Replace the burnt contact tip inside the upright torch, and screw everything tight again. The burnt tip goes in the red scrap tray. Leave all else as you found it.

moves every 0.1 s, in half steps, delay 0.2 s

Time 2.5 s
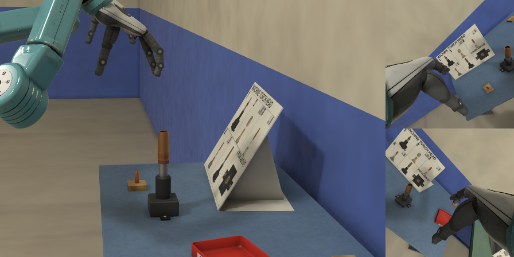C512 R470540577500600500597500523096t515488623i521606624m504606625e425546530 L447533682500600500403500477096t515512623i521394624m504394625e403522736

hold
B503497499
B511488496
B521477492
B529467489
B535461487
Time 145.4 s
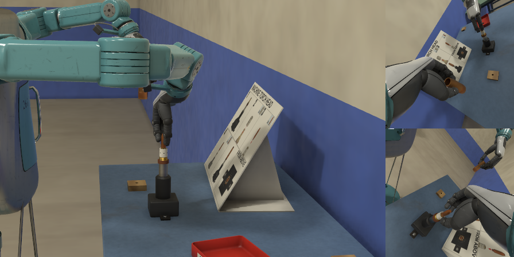C512 R487586624500600500451501587025t515527624i524567625m507566625e474534542 L467564706500600501412500548018t515470624i525437625m507437624e380527745

R499502503497394499500
R501500502497394499500
R500500500497396499500
R500498500497410497500e473486596
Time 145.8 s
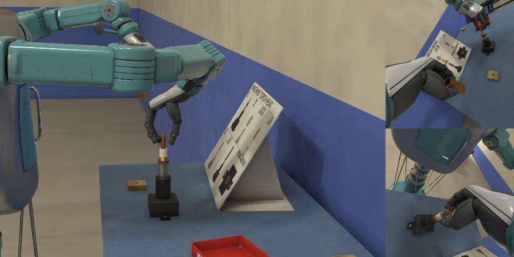C512 R486587624500600501404500528025t515527624i524567625m507566625e473536565 L467564707500600501412500548018t516470624i525436625m507437624e380527745

R500498500497428497500
R501498497497456497500
hold
R502500499
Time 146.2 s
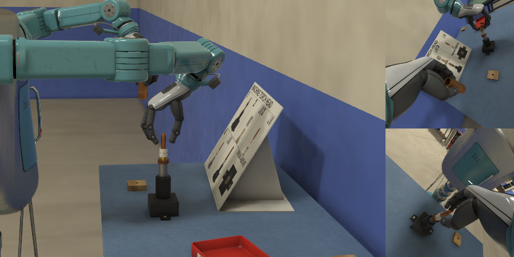C512 R486586625499600501405500469025t515527624i524567625m507566625e468534580 L467564707500600501412500548018t516470624i525436625m507437624e380527745

hold
hold
Rt500501500i500499500m500498500
Rt500504500i500497500m500495500
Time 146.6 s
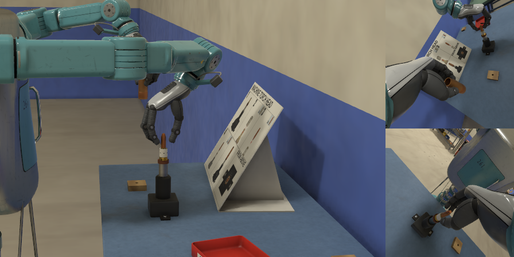C512 R486586624500600500406500466025t515527624i524567625m507566625e468534581 L467564707500600501412500548018t516470624i525436625m507437624e380527745

Rm500495500
Ri500497501m500495500
Rt500503501i500497501m500495500
Rt500503500i500496500m500495500
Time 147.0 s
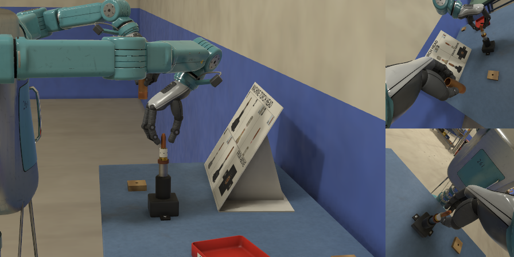C512 R486586624501600500406500466018t515530624i524564625m507562625e468534581 L467564707500600501412500548018t516470624i525436625m507437624e380527745

Rt500504500i500494500m500495500
Rt500505500i500494500m500494500
Ri500494500m500499500
Rt500504500i500493499
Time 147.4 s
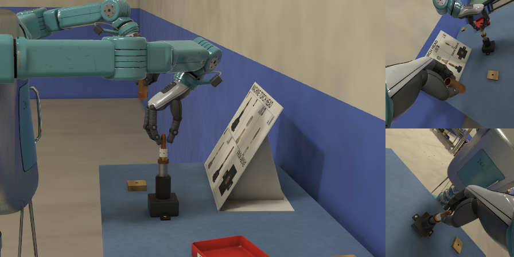C512 R486586624501600500406500466010t515533624i524559626m507557626e468534581 L467564707500600501412500548018t516470624i525436625m507437624e380527745

R502502499500502500500t500501500i500496500m500497499
R502502499500524500500t501507498i499497499m499494498
R500500500500550500500t501511496i498495498m499491497
R500500500502576499500t501513495i498495497m499491496e525502426
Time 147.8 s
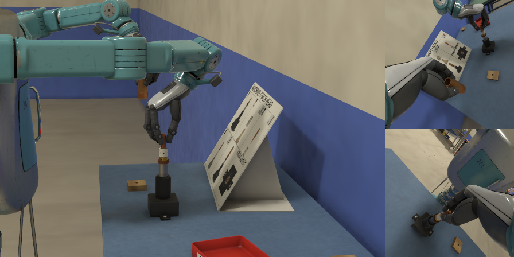C512 R486586624501600499405500468005t515535625i524555626m507556626e468534579 L467564707500600501412500548018t516470624i525436625m507437624e380527745

R500500500502596499500t501514495i499493497
R500500500502606499500t501515495m499492496
R500500500503608501500i498492497e514502379
R500500500503608501500
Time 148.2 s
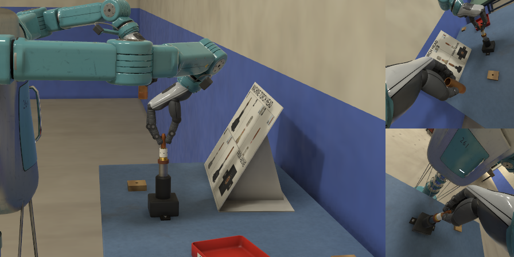C512 R486587624501600499404501527002t515537624i524555625m506554626e473536560 L467564707500600500412500548018t516470624i525436625m507437624e380527745

R498500501503606501500m500495497
R501498502503604501500e490472411
R501498502503602501500e488446431
R501500502502592499500
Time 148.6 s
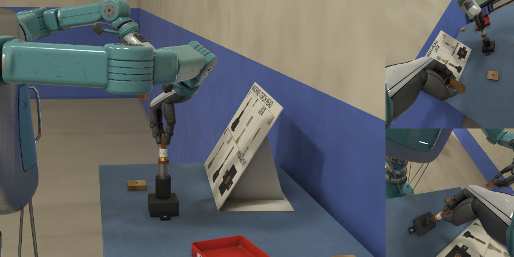C512 R486587624501600499451501587001t515537624i524555625m505552625e473532538 L467564706500600500412500548018t516470624i525436625m507437624e380527745

R501500502502578499500e489430483
R501500502503570501500e491442499
R501502502501570502500e497482497
R501502502501574502500t504512496i499495498e503516497
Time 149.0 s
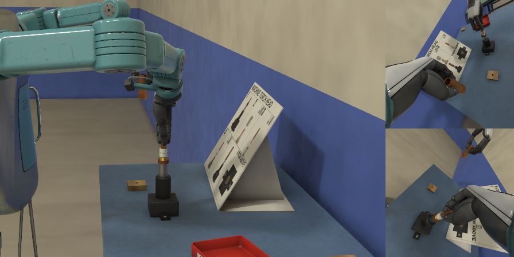C512 R486587624501600499518501598001t512538624i524553625m506554625e471519532 L466564706501600500412500548018t516470624i525436625m507437624e380527745

R503502501503576501500t506514495m500492496
R503500501502586499500
R503500503500600500500
R503500503500606500500t508513496m500491496
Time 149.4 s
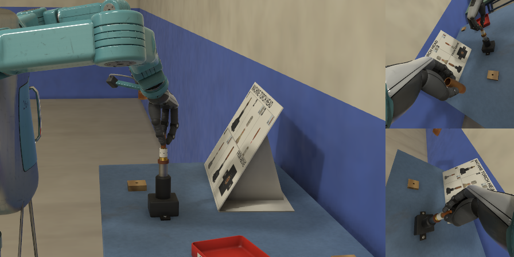C512 R486587624500600500561500579000t510539623i524552625m506554625e472521535 L467564706500600501412500548018t516470624i525436625m507437624e380527745

R503500501500608500500e509502592
R503500501500610500500t511513496m499490496 Lt502473489i497515495m499512495
R500500500500610500500e497512601
R499500503500608500500t513512496i498495498
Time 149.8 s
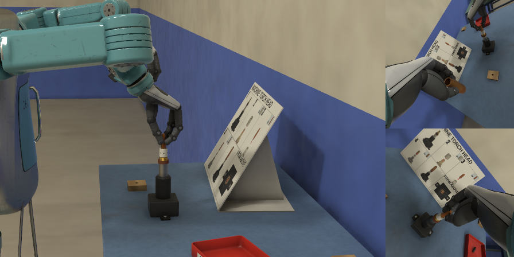C512 R486587624500600500599500515000t507539623i524551624m507554625e474523552 L467564706500600501412500548018t516470624i525436625m507437624e380527745

R500500504498608501500t509513496i498494498e486514591
R499500507500608500500
R500500504500608500500e481520573
R500500504500606500500e478506570
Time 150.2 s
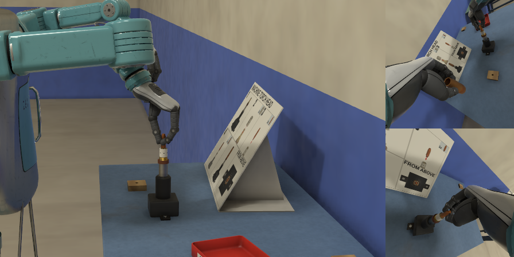C512 R486587624500600500580500440000t506540622i524552625m505551625e471526570 L467564706500600501412500548018t515469624i524436625m506437624e380527745

R500500504498606501500e474490561 Lt503474490
R500500504501586502500e480490545
R500500504501558502500e483482531
R500500504501542502500e474450535
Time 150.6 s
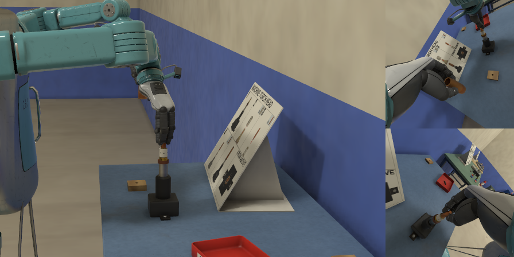C512 R486587624501600499516499401000t505543622i524551624m506553625e467526582 L466564707500600501412500548018t515469624i524436625m506437624e380527745

R502498504501532502500e473446538
R502498504503518501500
hold
hold
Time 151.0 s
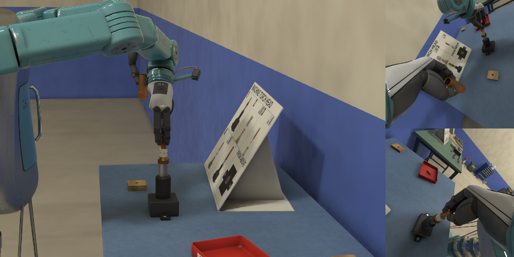C512 R486587624501600499488499401000t504543621i524551625m506553626e463518588 L466564707500600501412500548018t515469624i524436625m506437624e380528745

hold
R500500500500500500500
hold
hold
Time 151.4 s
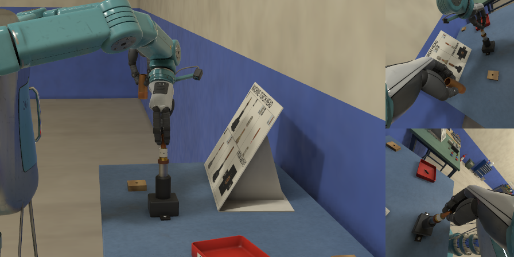C512 R486587624501600500488500401000t505543621i524551625m506553626e463518588 L467564707500600501412500548018t515469624i524436625m506437624e380528745

hold
R500500500500500500500
hold
hold
hold
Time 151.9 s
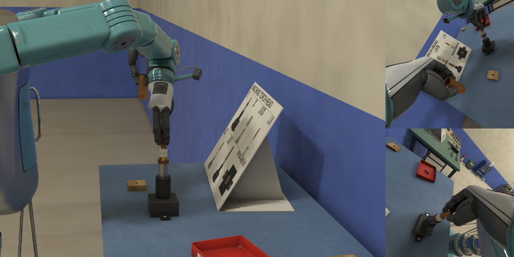C512 R486587624502600499488499401000t505542622i524551625m506553626e463518588 L467564707500600501412500548018t515469624i524436625m506437624e380528745

R502500499502500504500
R503498501502498504500t511504499i499499499m500497497
R503498501502492504500t510493502i501508500m501507499
R503498501501484502500t510486503i500514501m501513500e504502490
R502498499501466502500t510485503i500514501m501513501e512504482
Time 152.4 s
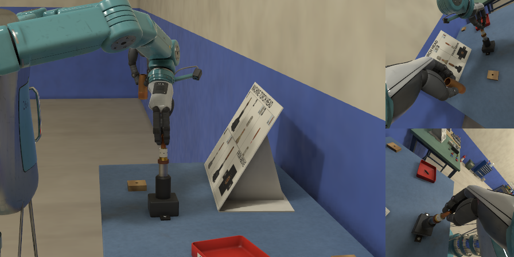C512 R486587624501600499489499401000t505542621i524552625m506553625e463518588 L467564707500600501412500548018t515469624i524436625m506437624e380528745

R500500500501444502500t508488501m500509501e519510468
R498502501501422502500t502495500e527522456
R498500501501406502500t500499500i500501500e531532441
R498502501500398500500e531538430
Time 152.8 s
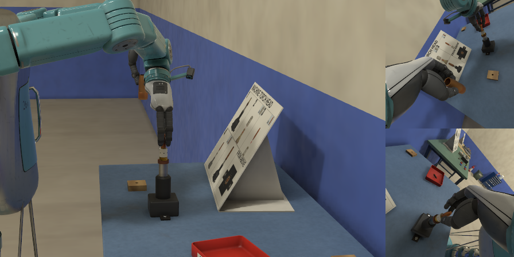C512 R486587624501600500521499402025t516526624i524567626m506566626e467520581 L467564707500600500412500548018t515469624i524436625m506437624e380527745

R502500499500396500500
R502500499500396500500
R500500500500396500500
R498500501500396500500
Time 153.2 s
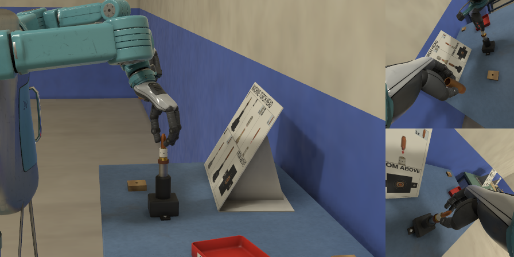C512 R486587624500600500582500443026t516526625i524567626m506567626e472523566 L467564707500600500412500548018t515469624i524436625m506437624e380527745

R500500500500396500500
R500500500500396500500
R499500498501396502500e494498405
R499502498499396503500
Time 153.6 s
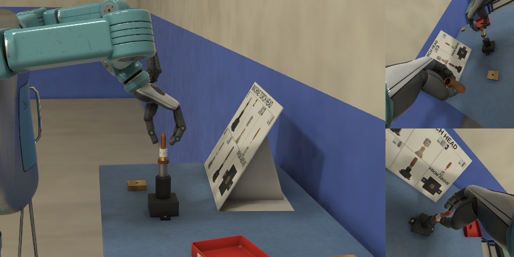C512 R486587625501600500599499517026t516526625i524567626m506567626e473521548 L467564707500600500412500548018t515469624i524436625m506437624e380527745

R502500499499398503500e488496431
R503500501501408502500
R503500501503422501500
R502500499501428502500
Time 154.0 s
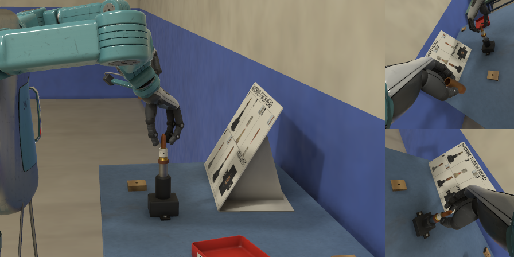C512 R486587624501600498560501580026t516526625i524567626m506567626e471520533 L467564706500600500412500548018t515469624i524436625m506437624e380527745

R502500499501428502500
R503500501502428499500e506558499
R503500501500424500500e508590509
R501502497498412501500e509588537
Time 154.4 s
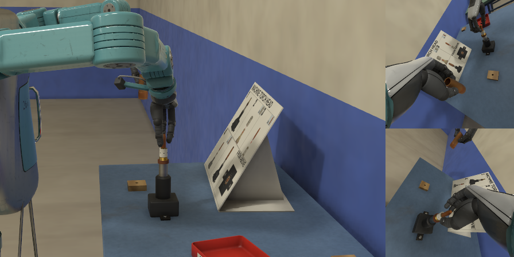C512 R486587624500600500510500599026t516526625i524567626m506567626e472526531 L467564707500600501412500548018t515469624i524436625m506437624e380527745

R499502498500404500500
R499500503500414500500
R499500503500436500500
R500500500499466498500
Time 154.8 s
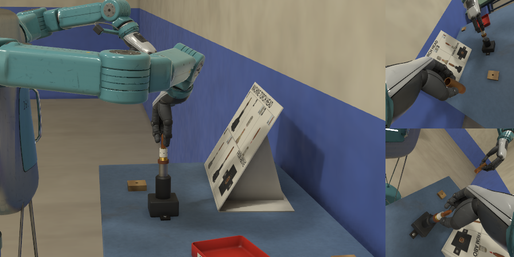C512 R486587624500600500449500586026t516526625i524567626m506567626e474539542 L467564706500600501412500548018t515469624i524436625m506437624e380527745

hold
hold
hold
Rt500505500i500495500m500496500
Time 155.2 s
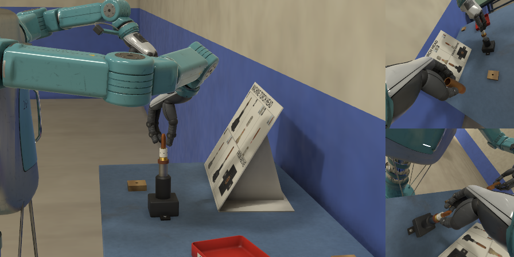C512 R486587624501600500432500573026t516526625i524567626m506567626e474540546 L467564706500600501412500548018t515469624i524436625m506437624e380527745

Rt500506500i500494500m500494500
Ri500494500
Rt499505500i500494500m500494500
Rt499505500i500494500m500494500 Lt503475490
